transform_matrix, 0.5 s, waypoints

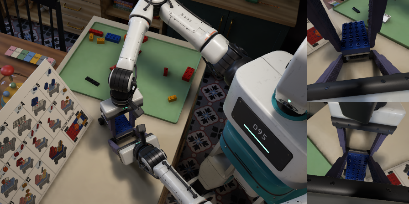R 372 -335 81, 0 -1 -100, 100 -2 0, 63. L 372 -331 19, -1 -77 -64, -100 1 0, 89. Base. Camera 658 230 1110, -34 -48 -81, -85 52 5
right matrix: 0.019 1.000 0.002 0.372 1.000 -0.019 -0.005 -0.335 -0.005 0.002 -1.000 0.081; gripper: 0.063
left matrix: -0.006 -1.000 -0.006 0.372 -0.642 0.008 -0.767 -0.331 0.767 -0.001 -0.642 0.019; gripper: 0.089
base: 0.000 0.000 0.000

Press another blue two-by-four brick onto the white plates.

right matrix: 0.018 1.000 0.000 0.370 1.000 -0.018 -0.001 -0.334 -0.001 0.000 -1.000 0.067; gripper: 0.053
left matrix: -0.008 -1.000 -0.007 0.372 -0.644 0.010 -0.765 -0.330 0.765 -0.002 -0.644 0.020; gripper: 0.080
